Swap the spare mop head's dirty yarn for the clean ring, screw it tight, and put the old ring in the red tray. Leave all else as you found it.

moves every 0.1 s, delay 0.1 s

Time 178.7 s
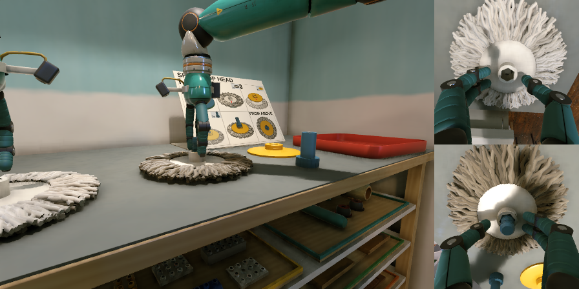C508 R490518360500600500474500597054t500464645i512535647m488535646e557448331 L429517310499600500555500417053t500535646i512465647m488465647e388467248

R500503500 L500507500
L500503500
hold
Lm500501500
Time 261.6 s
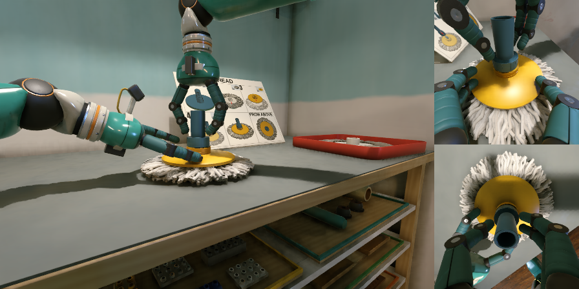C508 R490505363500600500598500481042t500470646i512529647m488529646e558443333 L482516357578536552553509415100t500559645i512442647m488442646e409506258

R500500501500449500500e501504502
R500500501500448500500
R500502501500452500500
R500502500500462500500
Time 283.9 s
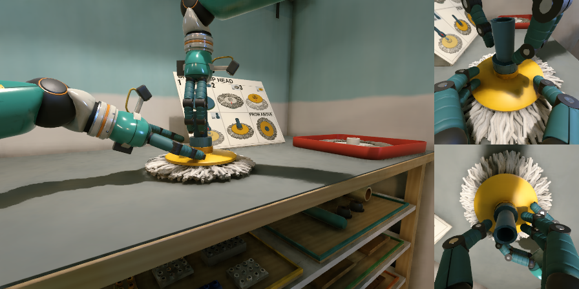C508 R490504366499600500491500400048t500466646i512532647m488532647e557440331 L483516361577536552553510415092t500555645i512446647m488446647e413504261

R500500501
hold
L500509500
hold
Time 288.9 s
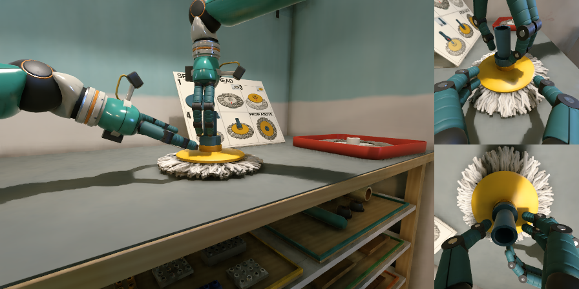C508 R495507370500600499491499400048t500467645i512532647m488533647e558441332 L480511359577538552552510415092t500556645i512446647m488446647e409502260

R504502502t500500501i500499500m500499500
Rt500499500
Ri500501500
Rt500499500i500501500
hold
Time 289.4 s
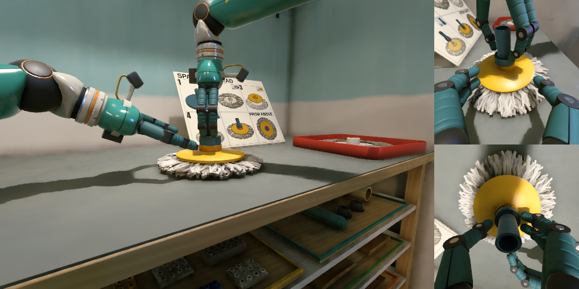C508 R496507371500600499491499400047t500467646i512532646m488531647e559441332 L480511359577538552552510415092t500556645i512446647m488446647e409502260

Rt500503500i500498500m500497500
R499500500t500505499i500496500m500496500
Rt500503500i500497500m500497500
R499500500t500505500i500495500m500495500
Rt500504500i500496500m500495500
Rt500505500i500496500m500495500
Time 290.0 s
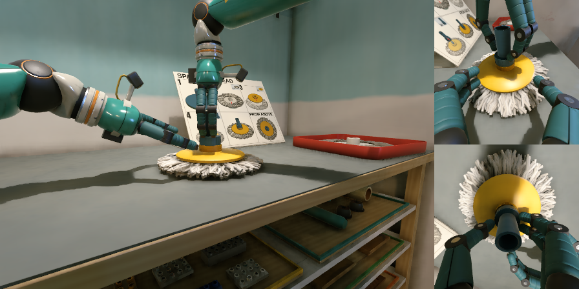C508 R496507371500600499491500400039t500472645i512528646m488527647e559441332 L480511359577538552552510415092t500556645i512446647m488446647e409502260

Rt500505500i500496500m500495500
Rt500504500i500496500m500495500
Rt500504500i500499500m500499500
Rt500505500i500501500m500501500
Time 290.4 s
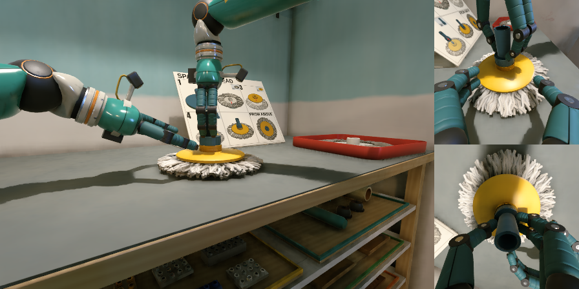C508 R496507371500600500491500400029t500478646i512525647m488524647e559441332 L480511359577538552552510415092t500556645i512446647m488446647e409502260

Rt500501500i500499500m500498500
Rt500507498i500493499m500492498
Rt500513495i500487497m500486496
Rt500518492i500484495m500483494
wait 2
Rt500512495i500489496m500489496
Rt500501499i500497499m500497499
Rt500494501i500503500m500503500
Rt500493501m500504500
Rt500492501i500504500m500505500
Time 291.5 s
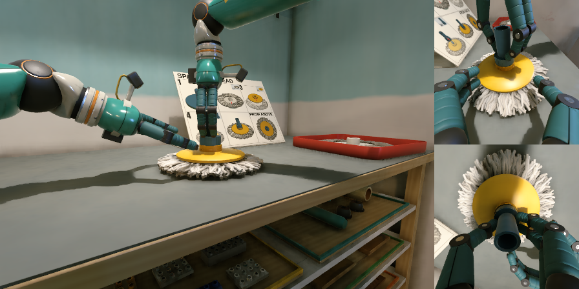C508 R496507371500600499491499400030t500476645i512524647m488524647e558441332 L480511359577538552552510415092t500556645i512446647m488446647e409502260

Rt500496500i500502500m500503500
Rt500499500
R500499500
R500497500
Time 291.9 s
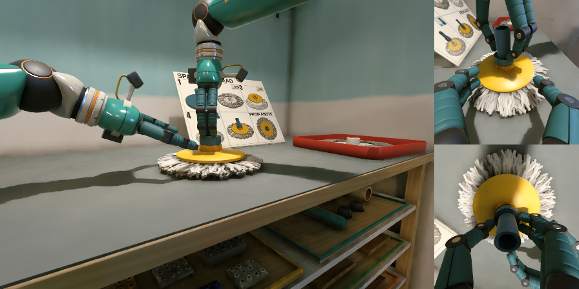C508 R496507371500600499491499400039t500471646i512527647m488527647e559441332 L480511359577538552552510415092t500556645i512446647m488446647e409502260

R500496500t500504500i500496500m500495500
Rt500505500i500495500m500494500
R500499500t500505500i500495500
Rt500505500i500495500m500494500
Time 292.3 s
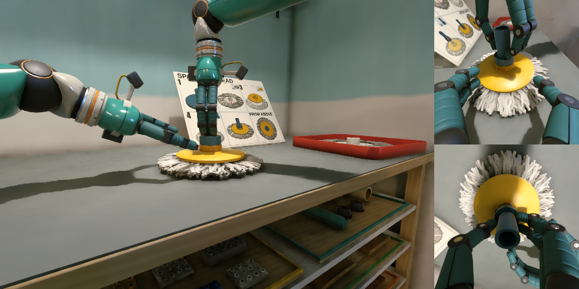C508 R496506371500600500491500400031t500475646i512524647m488523647e559441331 L480511359577538552552510415092t500556645i512446647m488446647e409502260

Rt500505500i500495500m500494500
Rt500505500i500495500m500494500
Rt500501500i500499500m500499500
Rt500509496i500493497m500493497
Rt500518492i500487495m500486494
Rt500524489i500482493m500481492
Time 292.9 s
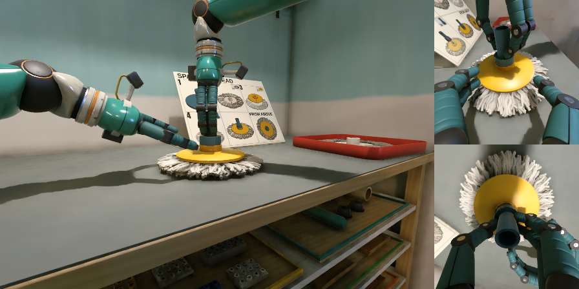C508 R496506371500600499491499400022t500480645i512519646m488518647e558441331 L480511359577538552552510415092t500556645i512446647m488446647e409502260

R500500500
hold
R500499500
R500498500
R500496500
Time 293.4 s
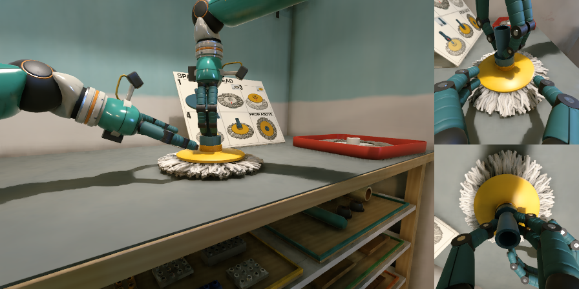C508 R496506371500600499491499400021t500480645i512519646m488518646e558441331 L480511359577538552552510415092t500556645i512446647m488446647e409502260

R499495499
R498495498
R497495496
R494497493
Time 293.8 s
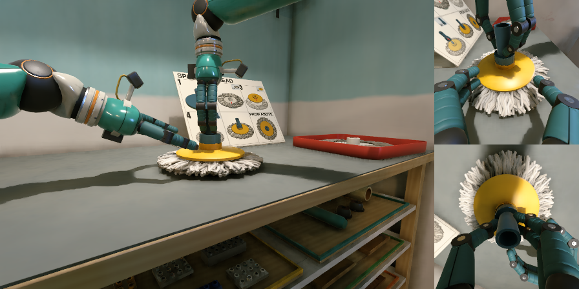C508 R495505370500600499491499400021t500480645i512519646m488518646e558440331 L480511359577538552552510415092t500556645i512446647m488446647e409502260

R492497491
R491498491
R490498490
R492499491
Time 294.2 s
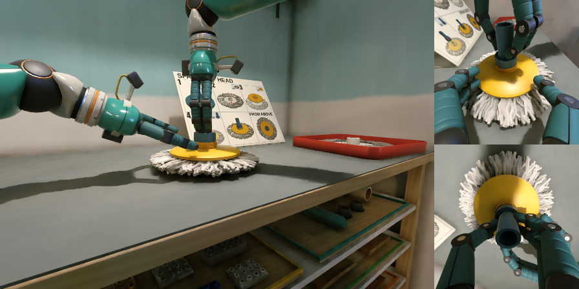C508 R492504367500600500491500400021t500480645i512519646m488518646e556439331 L480511359577538552552510415092t500556645i512446647m488446647e409502260

R494499493
R496499495e499503501
R497499497
R499500498
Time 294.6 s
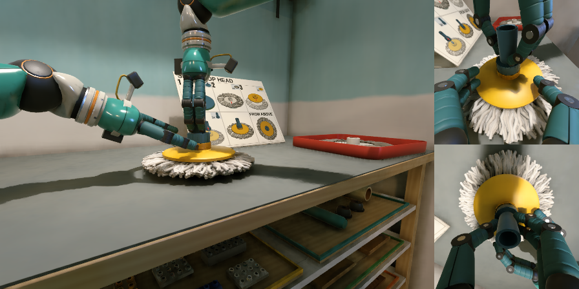C508 R489504364500600499491500400021t500480645i512519646m488518646e556439331 L480512359577538552552510415092t500556645i512446647m488446647e409502260

R499499499
hold
hold
hold
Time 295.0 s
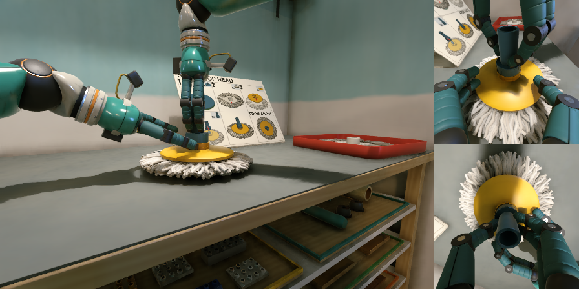C508 R489505361500600499491500400021t500481645i512519646m488518646e555440328 L480513356577538552552510415092t500556645i512446647m488446647e408503257

hold
hold
hold
R500500500
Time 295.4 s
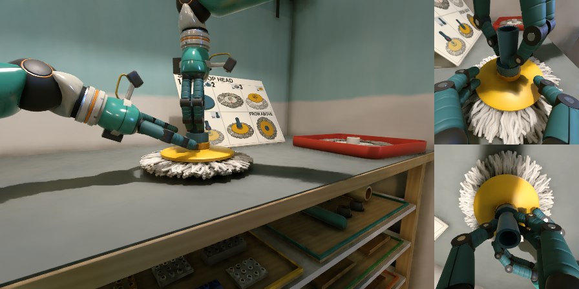C508 R489505361500600499491499400021t500481645i512519646m488518646e555440328 L480513356577538552552510415092t500556645i512446647m488446647e408503257

R501502500
R501503500
R501503500
hold
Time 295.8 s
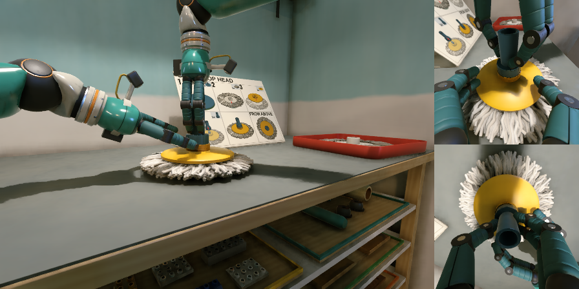C508 R489506361500600499491499400021t500481645i512519646m488518646e555441328 L480513356577538552552510415092t500556645i512446647m488446647e408503257

R500501500
hold
hold
hold
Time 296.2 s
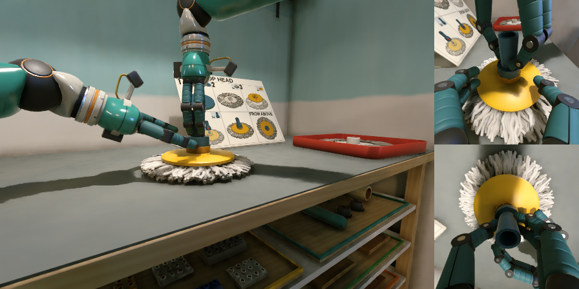C508 R489507361500600499491499400021t500480645i512519646m488518646e555441328 L480513356577538552552510415092t500556645i512446647m488446647e408503257

R500500500t500526487i500479491m500479491
R500503500t500527487i500478491m500478491
R500506500
R500507499
R500508500
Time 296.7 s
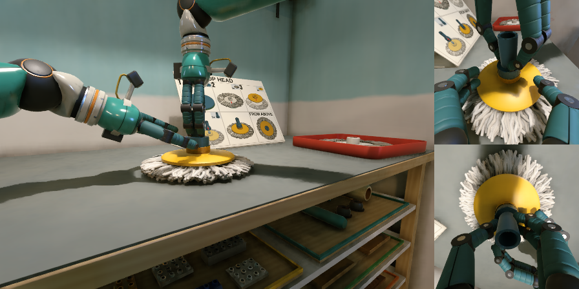C508 R489507361500600500491500400020t500481645i512519646m488517646e555441328 L480512356577538552552510415092t500556645i512446647m488446647e408503257

R500508500
R500509500
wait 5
R501510500500502500500
R501510500500504500500
R500510500499506499500t500528486
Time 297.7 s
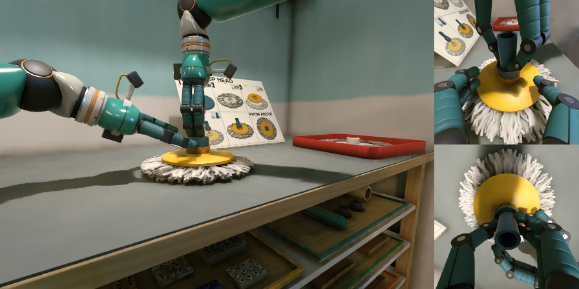C508 R489506364499600500489500401020t500481645i512519646m488517646e556440331 L480511359577538552552510415092t500556645i512446647m488446647e408502260

R500511500499507499500
R500511500500507499500
R500511499500507499500
R500511499499506499500
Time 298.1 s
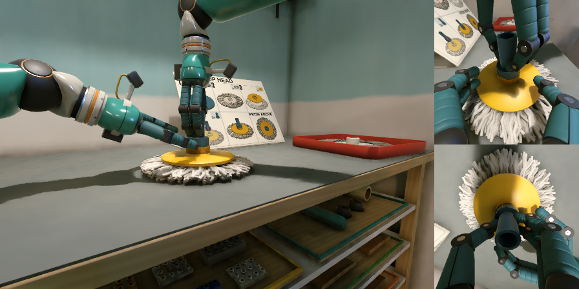C508 R489506364499600500480500402020t500481644i512519646m488517646e556439331 L480511359577538552552510415092t500556645i512446647m488446647e408502260

R500511499499505499500
R500511499499504499500
R500511499499503499500
R500512499499503499500
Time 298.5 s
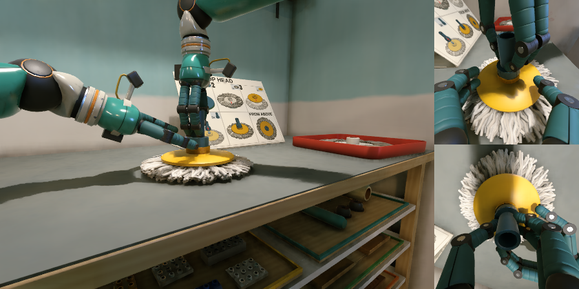C508 R489506364500600500475500403020t500481644i512519645m488517646e556439331 L480511359577538552552510415092t500556645i512446647m488446647e408502260

R500512499500503499500
R500511499500504500500
hold
R500512500499503499500
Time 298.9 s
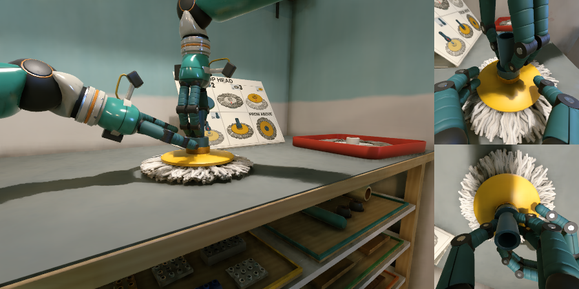C508 R489506364499600501472500404020t500481644i512519645m488517646e556439331 L480511359577538552552510415092t500556645i512446647m488446647e408502260

R500511500499504499500
R500511499499504499500
hold
R500512500499503499500
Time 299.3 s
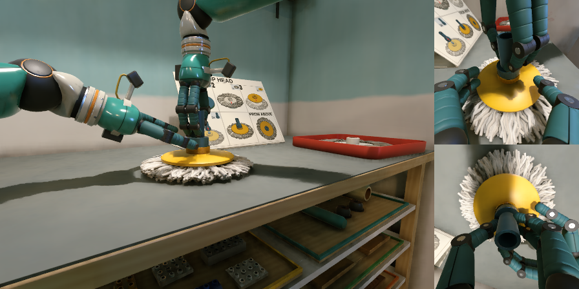C508 R489506364500600500468500405020t500481644i512519645m488517646e555439331 L480511359577538552552510415092t500556645i512446647m488446647e408502260

R501512500500504499500
R501511500500504499500
R501511500499504499500
R501512500
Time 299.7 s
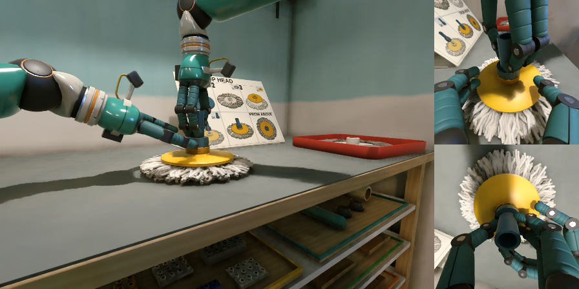C508 R489506364500600500465500406020t500481644i512519645m488517646e555439331 L480511359577538552552510415092t500556645i512446647m488446647e408502260

R501512500499503500500
R501512500500503500500
R501512500500503499500
hold
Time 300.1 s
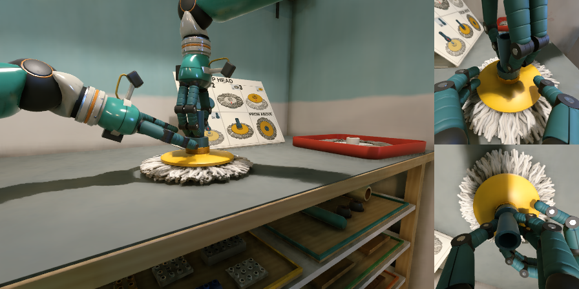C508 R489506364499600500463500407020t500481644i512519645m488517646e556439331 L480511359577538552552510415092t500556645i512446647m488446647e408502260

hold
R501512500499503499500
R501513500499505499500
R501514500499507499500
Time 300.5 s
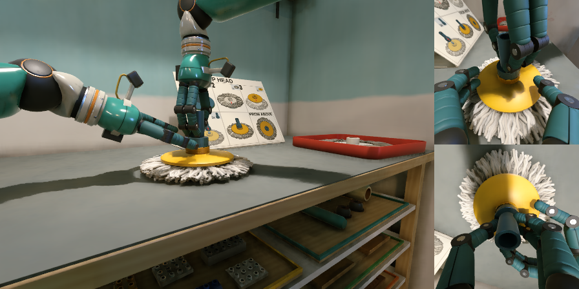C508 R489506364499600500462500408020t500481644i512519645m488517646e556438331 L480511359577538552552510415092t500556645i512446647m488446647e408502260

R501514500500508499500
R501514500500509499500
R501514500499509499500
R502514499499508499500
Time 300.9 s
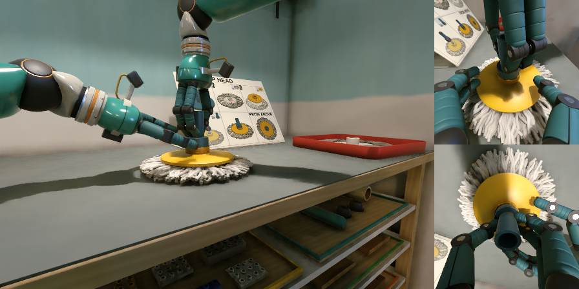C508 R489507364499600501452500412019t500481644i512520645m488516646e555438331 L480511359577538552552510415092t500556645i512446647m488446647e408502260

R502515499499508499500
R502515499499508499500
R502515499499509499500
R502515499499508499500
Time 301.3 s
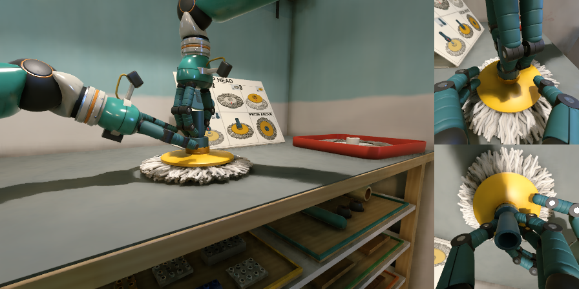C508 R489507364499600501444500417019t500481644i512520645m488516645e555438331 L480511359577538552552510415092t500556645i512446647m488446647e408502260

R502515499499506499500
R502515500499505499500
hold
R502515500499504499500
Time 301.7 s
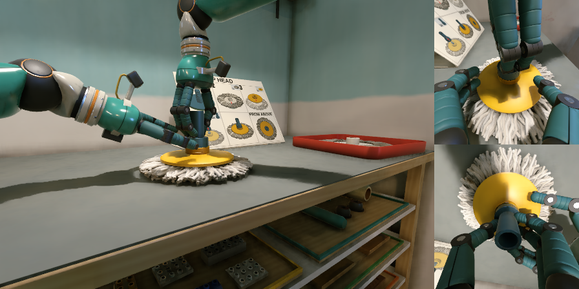C508 R489507364499600501440500420019t500481644i512520645m488516645e555437331 L480511359577538552552510415092t500556645i512446647m488446647e408502260

R502515500499505499500 L500501502
hold
hold
R500500501500500500500
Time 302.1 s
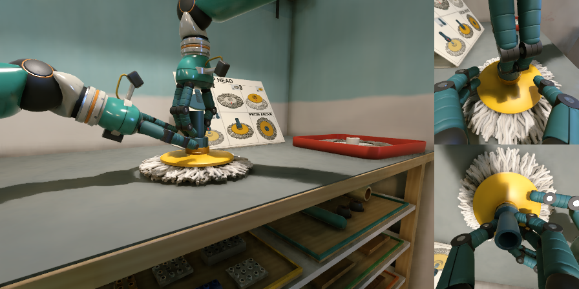C508 R489507364499600500438500422019t500481644i512520645m488516645e555437331 L480511359577538552552510415092t500556645i512446647m488446647e409502260

hold
hold
R500501500
hold
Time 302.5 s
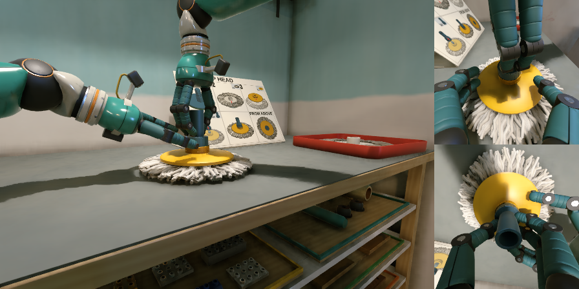C508 R488508361499600500438500421019t500482644i512521646m488515646e554438327 L480512356577538552552510415092t500556645i512446647m488446647e408503257

R500499500500500500500
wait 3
R500500500t500518493i500484495m500487495
Rt500504499i500496499m500497499
Rt500499500i500501500m500501500
Rt500498500i500502500m500502500
Rt500497500i500503500m500503500
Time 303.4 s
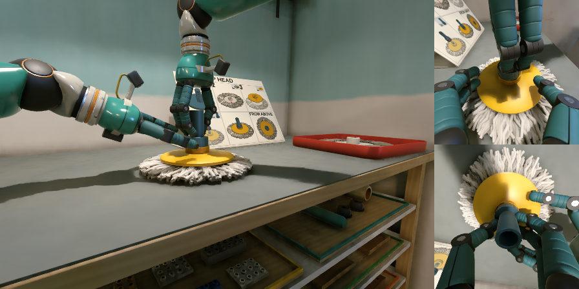C508 R488508361499600500438500421023t500480645i512523647m488517646e554438327 L480512356577538552552510415092t500556645i512446647m488446647e408503257

Rt500495500i500505500m500507500
Rt500485501i500514500m500519500
Ri500511500m500517500
Rm500512500
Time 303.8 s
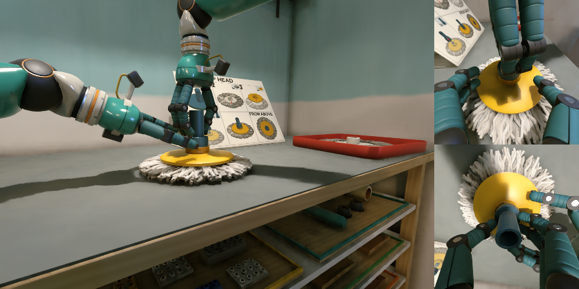C508 R488508361499600500438500421047t500468645i512533647m488531647e554438327 L480512356577538552552510415092t500556645i512446647m488446647e408503257

hold
Rt500498500
hold
R500500500t500498500i500501500m500501500 L499500499
R500498500e502503501 L497499498
R500495500t500498500i500502500m500502500 L495497497
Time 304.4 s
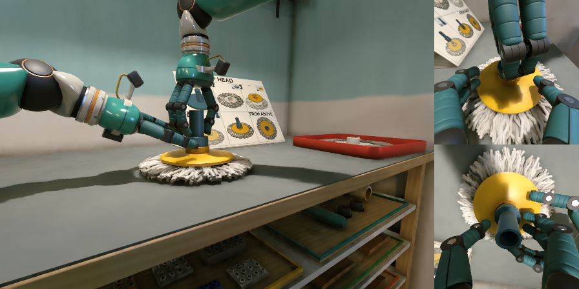C508 R488508361499600500438500421055t500463645i512536647m488536646e555439327 L480512356577538552552510415092t500556645i512446647m488446647e407503257

R501492500t500498500i500502500 L492495495
R500487500t500497500i500504500m500504500e501499500 L490494493
R499485500t500497500 L488493492
R499484500t500496500i500504500m500505500 L487492491
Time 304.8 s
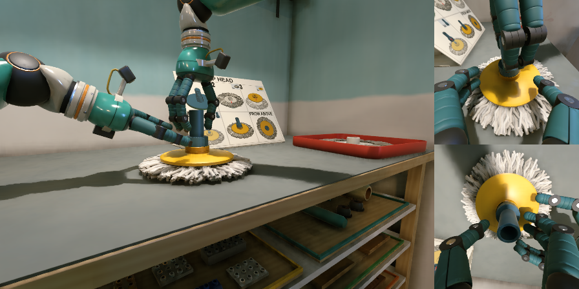C508 R488503361499600500438500421060t500461645i512538647m488538646e555438327 L476510353577538552552510415092t500556645i512446647m488446647e404502254

R500484500i500503500m500503500e500498499 L486492491
R500483500t500496500i500504500m500504500 L487492490
R501484500e500499499 L489492489
R500483499t500496500i500504500m500504500 L490491488
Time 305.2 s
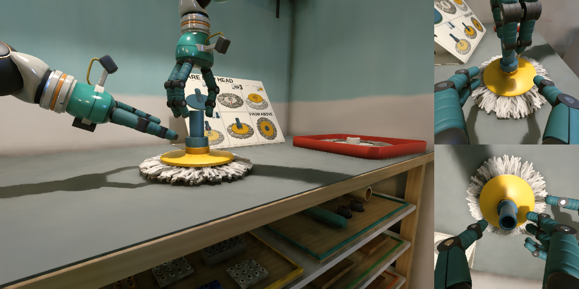C508 R489495364499600500438500421068t500457645i512542647m488542646e556436330 L471505352577538552552510415092t500556645i512446647m488446647e399500253

R502484497 L491491487
R504484495t500496500i500504500m500504500 L492490486
R506487492 L492491485
R508488489t500496500i500504500m500504500e511498499 L492491485
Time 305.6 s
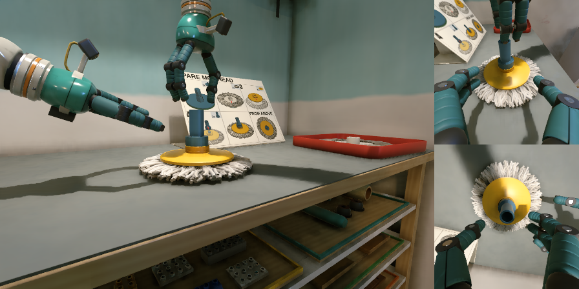C508 R489489360499600500438500421075t500453645i512545647m488546646e557435325 L466502343577538552552510415092t500556645i512446647m488446647e393500246

R510488487 L492491485
R512489486t500497500i500503500m500503500 L492491486
R512489485 L492491486
R512488485t500497500i500503500m500503500 L492491485
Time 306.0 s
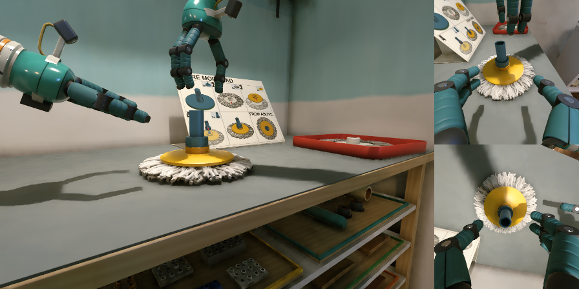C508 R494483357499600501438500421082t500450646i512549647m488549646e564432327 L463497340577538552552510415092t500556645i512446647m488446647e389497243

R512489485499500499500 L492492485
R511489486t500497500i500503500m500503500 L493492486
R510490488 L494492488
R508492490i500502500m500502500 L494493490
